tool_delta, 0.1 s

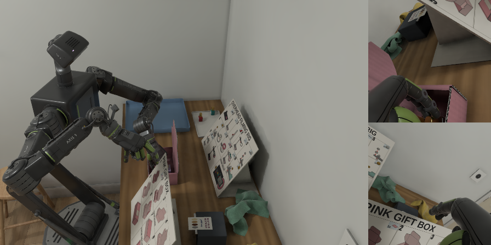R -132 810 963, 20 98 -4, 96 -21 -20, 96, tips 15 -12 123, 23 106 124, 6 106 125, -10 40 66, -21 39 60. L -103 1089 1221, 0 100 0, -71 0 70, 10, tips 15 -33 124, 24 -54 125, 7 -61 126, -10 -43 56, -22 -41 51. Base. Camera 1142, 1 56 83, 100 -3 0

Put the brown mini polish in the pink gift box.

R500500500500500500500t500500500i499500500m499500500r500500500l500500500 L500500500500500500516t500507500i501487501m500493500r500502504l500501503 B500500500
